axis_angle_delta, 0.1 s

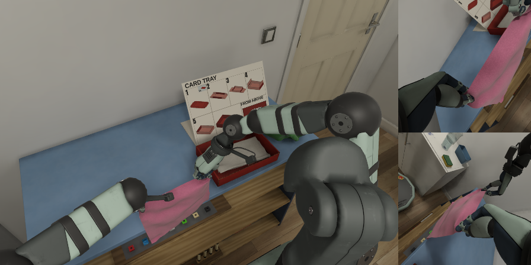R 429 -66 226, 15 -13 -98, -3 99 -14, 0, tips 8 46 101, 17 37 104, 4 59 105, -11 46 102. L 429 157 212, -13 1 -99, -98 11 13, 0, tips 13 -34 105, 18 -43 106, 3 -40 106, -11 -39 102. Base. Camera 8 190 911, 63 -33 -71, -46 -89 0

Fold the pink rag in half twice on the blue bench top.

right position: -0.1 0.1 -1.1; rotation: -0.53 0.84 -0.12 0.1; thumb: 0.5 0.1 0.0; index: 0.0 -0.1 0.0; ring: 0.0 0.0 0.0
left position: -0.1 0.1 -0.8; rotation: -0.90 0.42 -0.13 0.2; thumb: 0.1 -1.8 -0.6; index: -0.2 1.1 -0.5; middle: 0.1 0.5 -0.3; ring: 0.0 0.0 0.0
base: 0.0 0.0 0.0
